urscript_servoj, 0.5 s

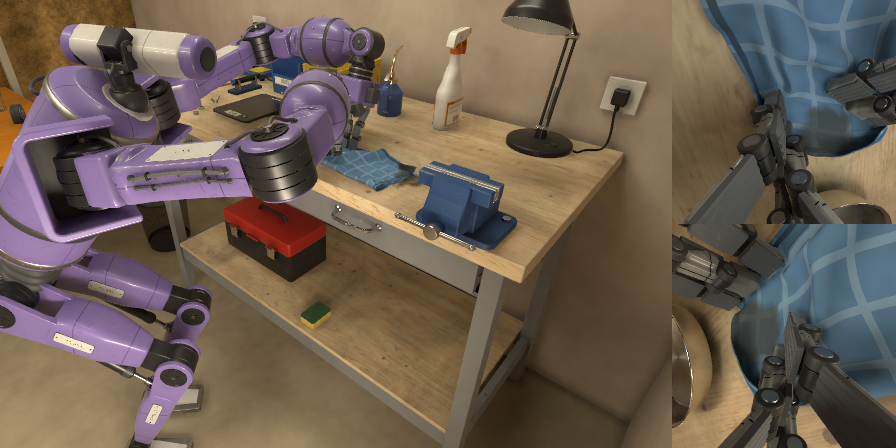R joints 134 56 -77 109 -76 57 83, 556 147 919, 5 56 -83, 0 -83 -56, 0. L joints 130 80 -79 89 120 -97 -3, 607 207 918, -22 -22 -95, -65 -69 31, 0. Torso joints 235. Camera 517 -917 1397, 5 83 -55, 100 -6 0
servoj([2.3322, 0.9755, -1.3462, 1.8950, -1.3241, 0.9930, 1.4464]) # right
rq_move(255) # right
servoj([2.2710, 1.3974, -1.3827, 1.5555, 2.1027, -1.6974, -0.0484]) # left
rq_move(255) # left
set_torso([0.235])

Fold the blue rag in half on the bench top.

servoj([2.3425, 0.9697, -1.3489, 1.9421, -1.3496, 0.9823, 1.5085]) # right
rq_move(254) # right
servoj([2.2664, 1.3973, -1.3851, 1.5583, 2.1000, -1.6922, -0.0482]) # left
